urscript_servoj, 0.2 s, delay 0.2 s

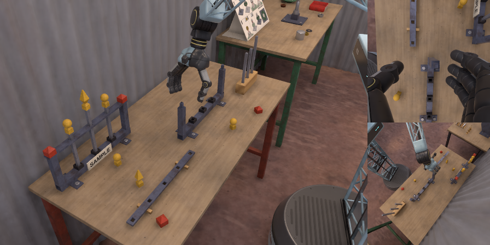R joints -32 60 -49 103 83 57 -43, 763 55 257, 15 30 -94, 95 -32 5, 88, tips 0 -63 176, 30 49 178, 0 49 178, -30 50 178. Torso joints 689. Base. Camera 519 1135 964, 18 -77 -61, -97 -23 0
servoj([-0.5642, 1.0518, -0.8509, 1.8005, 1.4563, 1.0007, -0.7576])
rq_move(107)
set_thumb([0.000, -0.063, 0.176])
set_index([0.030, 0.049, 0.178])
set_middle([0.000, 0.049, 0.178])
set_ring([-0.030, 0.050, 0.178])
set_torso([0.689])
set_base([0.000, 0.000, 0.0000])

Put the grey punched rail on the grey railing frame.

servoj([-0.7557, 1.0825, -0.8840, 1.7388, 1.3660, 0.9295, -0.4945])
rq_move(153)
set_thumb([0.000, -0.047, 0.176])
set_index([0.030, 0.038, 0.178])
set_middle([0.000, 0.037, 0.178])
set_ring([-0.030, 0.037, 0.178])
set_base([0.000, 0.000, 0.0001])
